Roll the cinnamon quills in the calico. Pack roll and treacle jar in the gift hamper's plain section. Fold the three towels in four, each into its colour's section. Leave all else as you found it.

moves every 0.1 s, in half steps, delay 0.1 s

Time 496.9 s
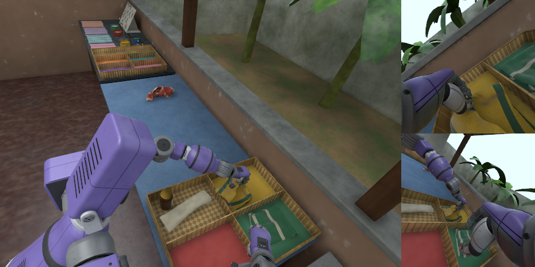C542 R563697331508595530526469592039t515520624i521574625m504575625r487575621e515673234 L579736423522597510412524458000t517457622i521443625m504444625r487449622e474673413

L518534508
L515528506
L510520503
L505510503
hold
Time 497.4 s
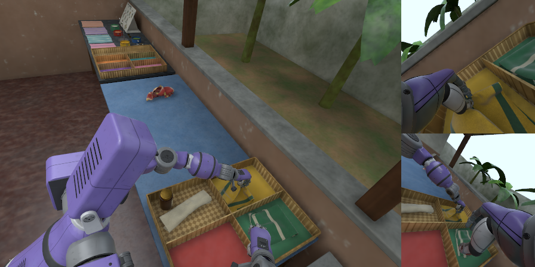C542 R563697331508595530526469592039t515520624i521574625m504575625r487575621e515673234 L583743424522597510413524458000t517457622i521443625m504444625r487449622e478681405

hold
hold
B504500500
B517500500
B532500500
B542500500
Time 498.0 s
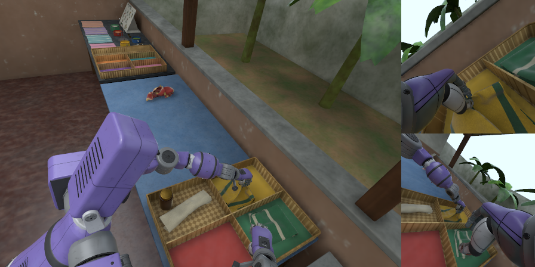C542 R566696332509595530525469591039t515520624i521574625m504575625r487575621e517673235 L586742426523597511413525458000t517457622i521443625m504444625r487449622e481682405

B541499500
B530499500
hold
hold
hold
